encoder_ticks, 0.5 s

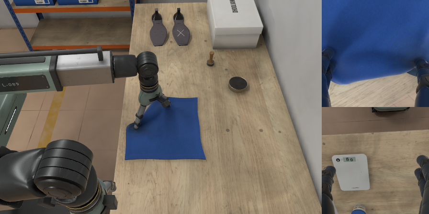R joints 4 114 95 0 -114 -94, 520 -201 257, 0 0 -100, 0 100 0, 126, tips 0 -75 146, 12 74 147, -12 74 147. L joints 8 86 129 0 -86 37, 593 245 17, 0 0 -100, -70 -71 0, 126, tips 0 76 146, 12 -74 147, -12 -74 146. Torso joints 635. Camera 655 -358 829, -3 62 -79, 100 1 -3
2091,3341,95,2048,755,981,126,0,-75,146,12,74,147,-12,74,147,2138,3032,129,2049,1066,2472,126,0,76,146,12,-74,147,-12,-74,146,635

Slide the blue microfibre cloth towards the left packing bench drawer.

2090,3341,95,2048,755,981,126,0,-75,146,12,74,147,-12,74,147,2170,3029,134,2048,1066,2441,126,0,73,147,12,-73,147,-12,-73,147,635
